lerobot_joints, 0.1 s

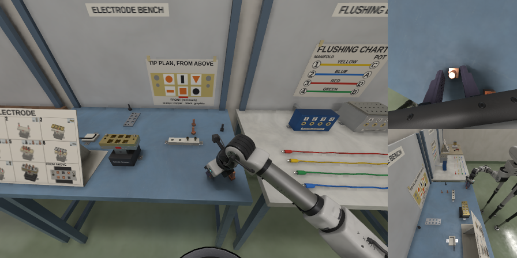R joints 72 78 -80 139 -97 83 13, 615 47 39, 25 31 -92, 79 -61 1, 30. Torso joints 599. Base. Camera 253 23 542, 75 21 -63, 27 -96 0
{"j1.pos": 71.7, "j2.pos": 77.7, "j3.pos": -80.4, "j4.pos": 138.6, "j5.pos": -96.9, "j6.pos": 82.7, "j7.pos": 13.0, "grip.pos": 28, "t1.pos": 599.3, "forward.pos": 0.0, "left.pos": 0.0, "turn_left.pos": 0.0}

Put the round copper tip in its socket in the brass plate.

{"j1.pos": 71.7, "j2.pos": 77.7, "j3.pos": -80.4, "j4.pos": 138.6, "j5.pos": -96.8, "j6.pos": 82.7, "j7.pos": 13.0, "grip.pos": 0, "t1.pos": 599.3, "forward.pos": 0.0, "left.pos": 0.0, "turn_left.pos": 0.0}
